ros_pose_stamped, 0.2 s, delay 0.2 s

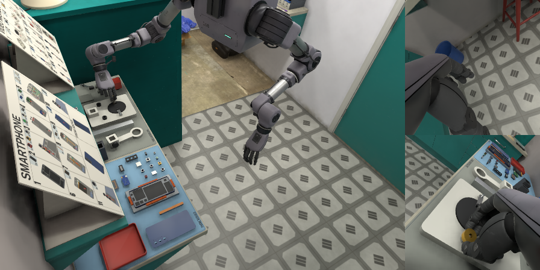R 410 -384 898, -1 -1 -100, 27 96 -1, 18, tips 15 31 124, 22 65 125, 5 63 125, -11 40 62, -27 37 56. L 82 305 826, -33 10 -94, -94 8 34, 96, tips 15 12 123, 26 -105 124, 5 -106 125, -16 -106 122, -40 -102 103. Base. Camera 900 721 1857, -50 -46 -73, -72 69 5
right_pose: {position: {x: 0.4098, y: -0.3841, z: 0.8982}, orientation: {x: -0.138, y: -0.990, z: 0.005, w: 0.006}}
right_gripper: {position: 0.0184}
right_thumb: {thumb_x: 0.0145, thumb_y: 0.0310, thumb_z: 0.1243}
right_index: {index_x: 0.0221, index_y: 0.0653, index_z: 0.1252}
right_middle: {middle_x: 0.0050, middle_y: 0.0635, middle_z: 0.1253}
right_ring: {ring_x: -0.0114, ring_y: 0.0403, ring_z: 0.0616}
right_little: {little_x: -0.0270, little_y: 0.0373, little_z: 0.0565}
left_pose: {position: {x: 0.0825, y: 0.3050, z: 0.8256}, orientation: {x: 0.663, y: -0.728, z: -0.152, w: 0.090}}
left_gripper: {position: 0.0960}
left_thumb: {thumb_x: 0.0150, thumb_y: 0.0120, thumb_z: 0.1231}
left_index: {index_x: 0.0259, index_y: -0.1054, index_z: 0.1244}
left_middle: {middle_x: 0.0050, middle_y: -0.1062, middle_z: 0.1253}
left_ring: {ring_x: -0.0161, ring_y: -0.1064, ring_z: 0.1217}
left_little: {little_x: -0.0397, little_y: -0.1020, little_z: 0.1032}
base: {forward: 0.0000, left: 0.0000, turn_left: 0.000}

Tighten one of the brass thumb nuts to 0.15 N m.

right_pose: {position: {x: 0.4087, y: -0.3820, z: 0.8978}, orientation: {x: -0.541, y: -0.841, z: 0.001, w: 0.004}}
right_gripper: {position: 0.0030}
right_thumb: {thumb_x: 0.0162, thumb_y: 0.0416, thumb_z: 0.1211}
right_index: {index_x: 0.0221, index_y: 0.0598, index_z: 0.1241}
right_middle: {middle_x: 0.0050, middle_y: 0.0573, middle_z: 0.1231}
right_ring: {ring_x: -0.0115, ring_y: 0.0414, ring_z: 0.0573}
right_little: {little_x: -0.0271, little_y: 0.0374, little_z: 0.0539}
left_pose: {position: {x: 0.0822, y: 0.3050, z: 0.8256}, orientation: {x: 0.663, y: -0.728, z: -0.152, w: 0.090}}
